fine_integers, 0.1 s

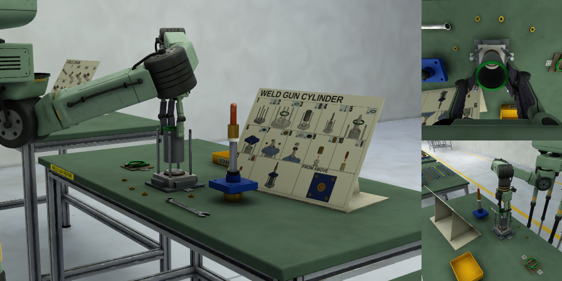R 665 65 160, 0 0 -100, 1 100 0, 57. Base. Camera -196 -1355 408, 56 81 -17, 82 -57 0
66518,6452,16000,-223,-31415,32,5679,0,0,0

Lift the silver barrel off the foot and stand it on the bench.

66517,6452,21200,-222,-31418,41,4837,3,0,-3
